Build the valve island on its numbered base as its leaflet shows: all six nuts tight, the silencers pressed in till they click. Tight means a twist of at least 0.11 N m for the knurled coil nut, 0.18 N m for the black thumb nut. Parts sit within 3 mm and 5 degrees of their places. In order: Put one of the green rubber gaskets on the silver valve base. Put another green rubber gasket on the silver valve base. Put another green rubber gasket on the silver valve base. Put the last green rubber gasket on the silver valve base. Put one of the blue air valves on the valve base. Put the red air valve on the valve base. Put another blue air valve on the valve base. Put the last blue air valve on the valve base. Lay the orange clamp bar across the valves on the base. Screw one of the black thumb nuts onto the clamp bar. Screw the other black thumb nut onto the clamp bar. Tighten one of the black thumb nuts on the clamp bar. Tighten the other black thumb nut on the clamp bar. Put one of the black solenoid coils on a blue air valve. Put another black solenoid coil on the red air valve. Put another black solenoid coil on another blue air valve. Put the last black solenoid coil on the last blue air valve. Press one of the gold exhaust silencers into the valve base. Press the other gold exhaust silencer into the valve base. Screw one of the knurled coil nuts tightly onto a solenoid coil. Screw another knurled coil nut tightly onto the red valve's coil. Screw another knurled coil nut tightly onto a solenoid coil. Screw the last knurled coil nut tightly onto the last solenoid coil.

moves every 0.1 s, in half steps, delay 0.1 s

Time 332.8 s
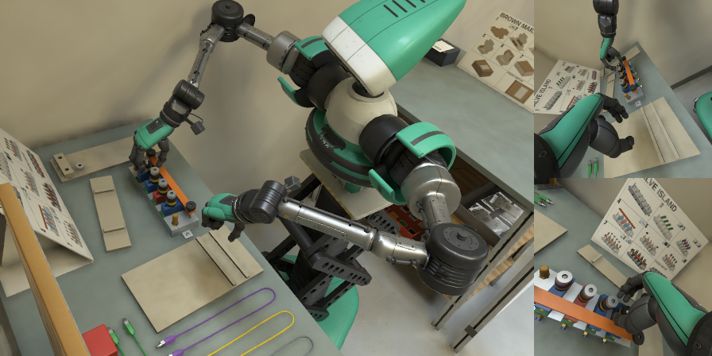C543 R459712472501600501415501448029t513523625i523567625m506567625r490540566l478539559e493646569 L509696415499600501573501431034t515477624i523429625m506429625r490460566l479461560e603640366

R542498457
R536498489
R517502525
R489500550
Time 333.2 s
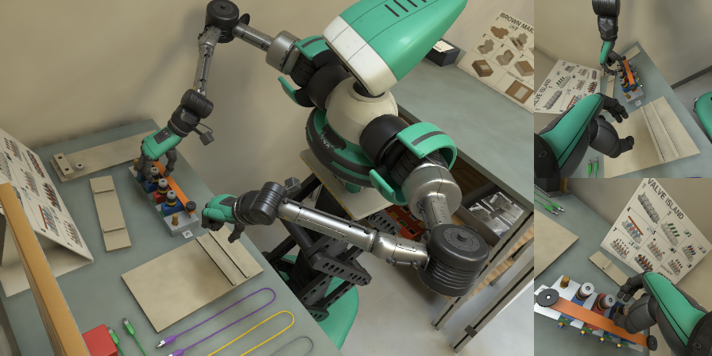C543 R464712470500600501415501448028t515526624i523567625m506569626r490540566l478539559e492645567 L509696414499600501573501431034t515477624i523429625m506429625r490460566l479461560e603640366

R473500557m500499500
R466500543m500495499
R466500519
R483500481
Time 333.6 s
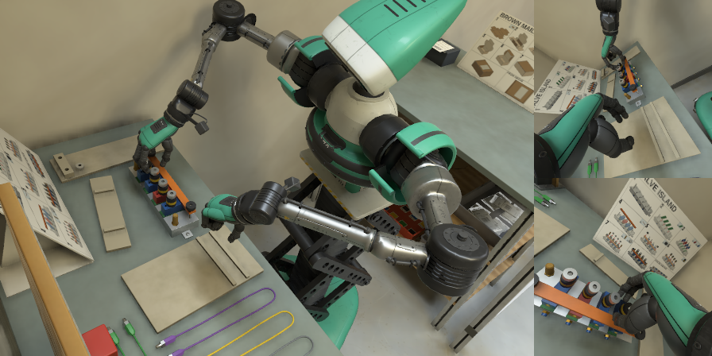C543 R458712478501600501415501448027t515526624i523568625m506568625r490540566l478539559e496647573 L509696415499600501573501431034t515477624i523429625m506429625r490460566l479461560e603640366

R503500449
R527500443e475484448
R542500457
R535498491
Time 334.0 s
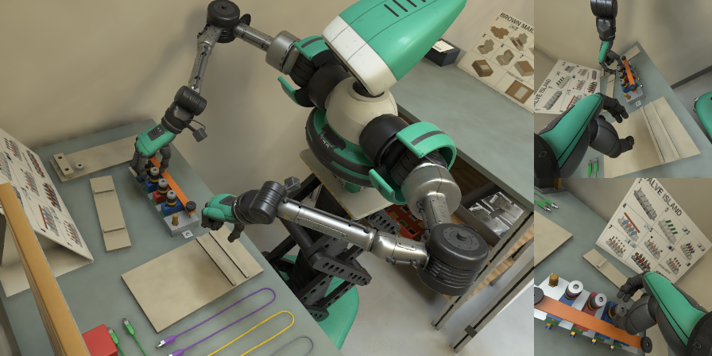C543 R462712469500600501415501448028t515525625i523567625m506568625r490540566l478539559e491644565 L509696414499600501573501431034t515477624i523429625m506429625r490460566l479461560e603640366

R517498525
R492498551
R474500555
R465502542
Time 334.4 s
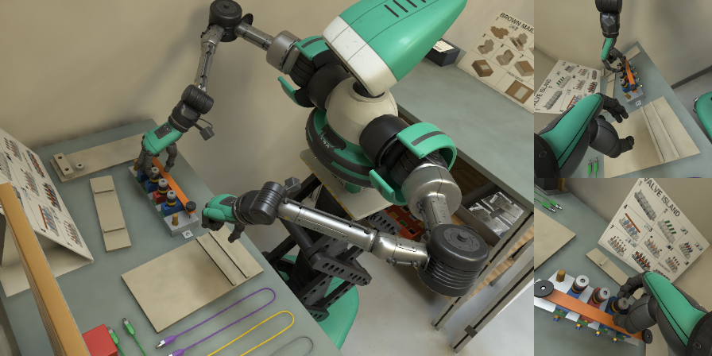C543 R462712475500600501415500448030t515526624i524572626m507570626r490540566l478539559e495646572 L509696414499600501573501431034t515477624i523429625m506429625r490460566l479461560e603640366

R466502519
R483500481
R501500450
R527500443e475484448
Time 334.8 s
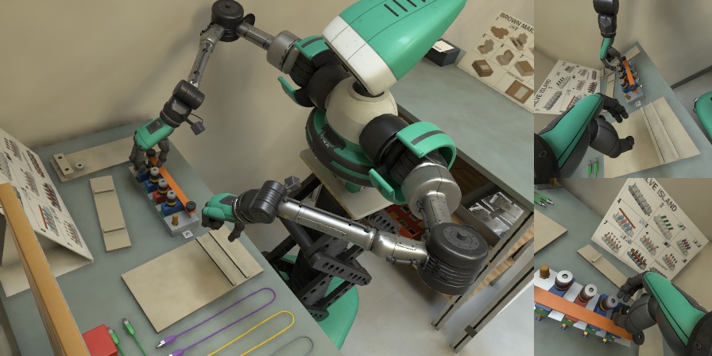C543 R458712474501600501415501448027t515525624i523567625m506568625r490540566l478539559e493646569 L509696415499600501573501431034t515477624i523429625m506429625r490460566l479461560e603640366

R542500457
R536498489
R517500525
R492498551
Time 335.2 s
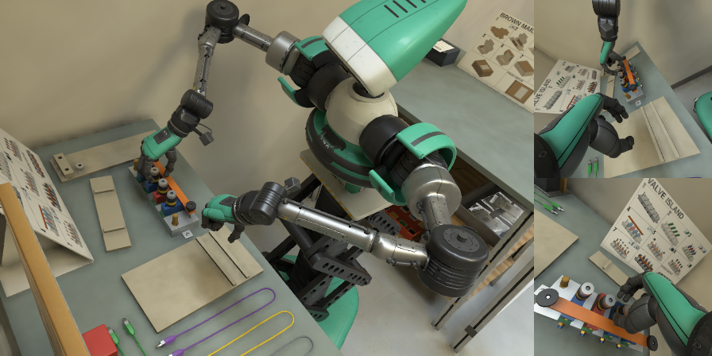C543 R464712470500600501415501448027t515526624i523567625m507569626r490540566l478539559e492645567 L509696414499600501573501431034t515477624i523429625m506429625r490460566l479461560e603640366

R473500557
R465502542
R465502524
R477498507
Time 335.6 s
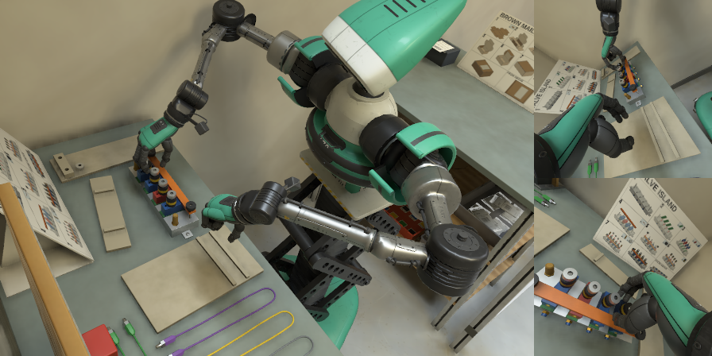C543 R458712478501600501415501448027t515526624i523568625m506568625r490540566l478539559e496647574 L509696415499600501573501431034t515477624i523429625m506429625r490460566l479461560e603640366

hold
hold
hold
R506500473
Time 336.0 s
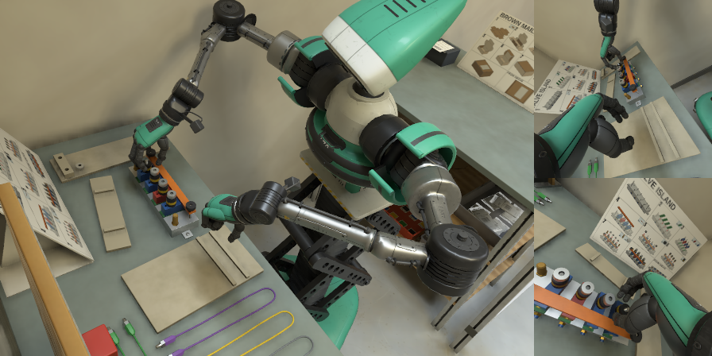C543 R457712478501600501415501448027t515526624i523567625m506568625r490540566l478539559e496647574 L509696414499600501573501431034t515477624i523429625m506429625r490460566l479461560e603640366

R513500448e474484453
R530500441e474482450
R542498457
R536498489
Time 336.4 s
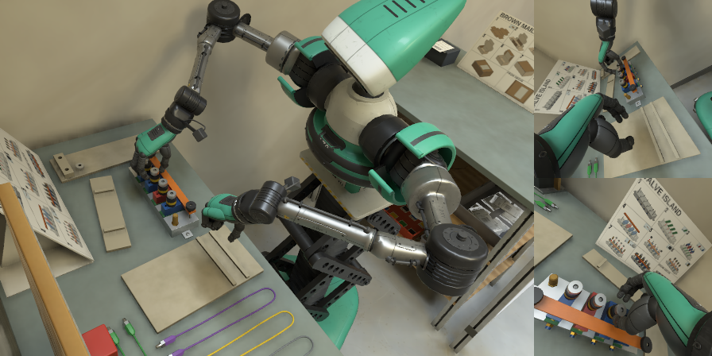C543 R462712469500600501415501448028t515525625i523567625m506568625r490540566l478539559e491644565 L509696414499600501573501431034t515477624i523429625m506429625r490460566l479461560e603640366

R517500525
R492500551
R473500557
R465502542
